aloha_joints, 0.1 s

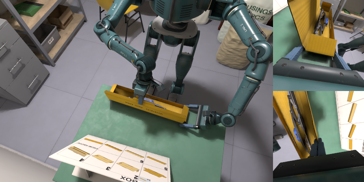R joints 79 12 -78 77 60 -88 -28, 573 -18 137, 33 0 -94, 94 0 33, 1. L joints 86 37 -141 58 -165 -62 52, 523 204 16, 0 -86 -50, -100 -1 1, 96. Torso joints 386. Base. Camera 906 110 871, -45 -20 -87, -34 94 -4
[1.496, 0.638, -2.455, 1.015, -2.872, -1.090, 0.905, 0.88, 1.371, 0.209, -1.363, 1.339, 1.044, -1.530, -0.481, 0.01, 0.386, 0.000, 0.000, 0.000]

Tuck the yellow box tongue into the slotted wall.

[1.495, 0.636, -2.455, 1.011, -2.871, -1.092, 0.906, 0.87, 1.359, 0.243, -1.383, 1.428, 0.986, -1.509, -0.434, 0.00, 0.386, 0.000, 0.000, 0.000]
